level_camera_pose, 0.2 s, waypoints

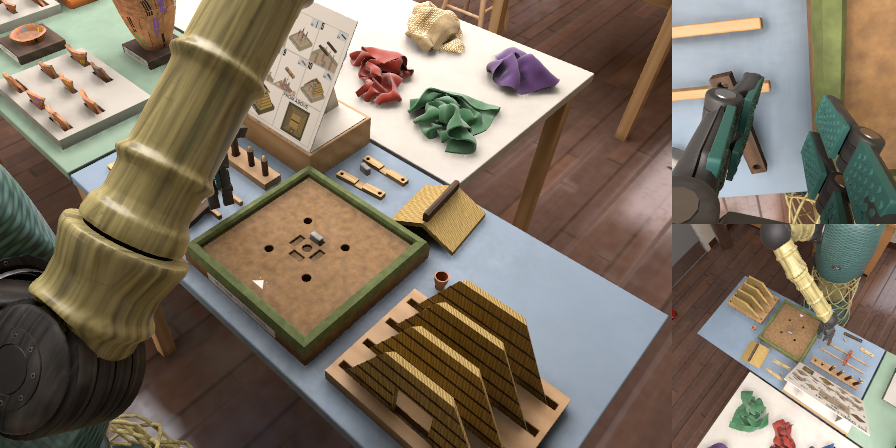R -245 815 882, 0 100 0, 40 0 -92, 41. Base. Camera 877, 0 72 70, 100 0 0
R439704471500600500540500408041 B500500500

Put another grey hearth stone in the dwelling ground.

R416704477500600500532500405041
